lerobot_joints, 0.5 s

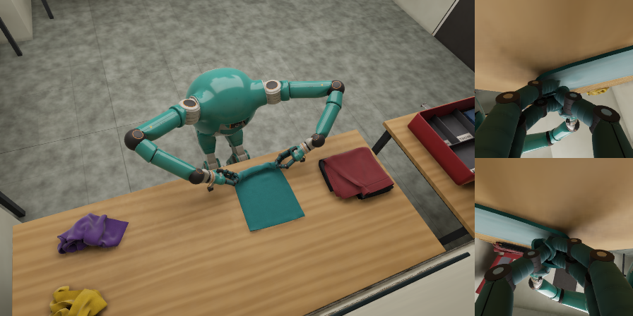R joints 134 93 -111 121 157 -35 172, 454 -111 830, 0 83 -56, -95 -18 -27, 0, tips 0 -13 145, 12 5 145, -12 4 146. L joints 129 95 -106 120 156 -39 172, 454 126 831, -1 -83 -56, 95 -19 26, 0, tips 0 9 144, 12 -4 146, -12 4 143. Torso joints 280. Base. Camera 1103 -476 2130, -48 27 -83, 37 92 8
{"right_j1.pos": 133.7, "right_j2.pos": 93.4, "right_j3.pos": -110.7, "right_j4.pos": 121.4, "right_j5.pos": 157.2, "right_j6.pos": -35.4, "right_j7.pos": 171.7, "right_grip.pos": 0, "right_thumb_x.pos": 0.0, "right_thumb_y.pos": -13.0, "right_thumb_z.pos": 144.9, "right_index_x.pos": 11.5, "right_index_y.pos": 5.3, "right_index_z.pos": 145.5, "right_middle_x.pos": -11.5, "right_middle_y.pos": 3.8, "right_middle_z.pos": 146.3, "left_j1.pos": 129.3, "left_j2.pos": 95.5, "left_j3.pos": -105.8, "left_j4.pos": 120.4, "left_j5.pos": 155.9, "left_j6.pos": -39.0, "left_j7.pos": 171.8, "left_grip.pos": 0, "left_thumb_x.pos": 0.0, "left_thumb_y.pos": 8.7, "left_thumb_z.pos": 144.0, "left_index_x.pos": 11.5, "left_index_y.pos": -3.7, "left_index_z.pos": 145.7, "left_middle_x.pos": -11.5, "left_middle_y.pos": 3.6, "left_middle_z.pos": 142.5, "t1.pos": 280.3, "forward.pos": 0.0, "left.pos": 0.0, "turn_left.pos": 0.0}

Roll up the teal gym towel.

{"right_j1.pos": 133.2, "right_j2.pos": 97.0, "right_j3.pos": -108.9, "right_j4.pos": 120.7, "right_j5.pos": 156.1, "right_j6.pos": -39.8, "right_j7.pos": 166.2, "right_grip.pos": 14, "right_thumb_x.pos": 0.0, "right_thumb_y.pos": -18.0, "right_thumb_z.pos": 144.9, "right_index_x.pos": 11.5, "right_index_y.pos": 16.7, "right_index_z.pos": 146.1, "right_middle_x.pos": -11.5, "right_middle_y.pos": 16.3, "right_middle_z.pos": 146.2, "left_j1.pos": 128.1, "left_j2.pos": 99.0, "left_j3.pos": -103.8, "left_j4.pos": 119.4, "left_j5.pos": 156.4, "left_j6.pos": -43.0, "left_j7.pos": 164.5, "left_grip.pos": 14, "left_thumb_x.pos": 0.0, "left_thumb_y.pos": 17.6, "left_thumb_z.pos": 145.5, "left_index_x.pos": 11.5, "left_index_y.pos": -16.6, "left_index_z.pos": 146.4, "left_middle_x.pos": -11.5, "left_middle_y.pos": -17.0, "left_middle_z.pos": 147.3, "t1.pos": 280.3, "forward.pos": 0.0, "left.pos": 0.0, "turn_left.pos": 0.0}
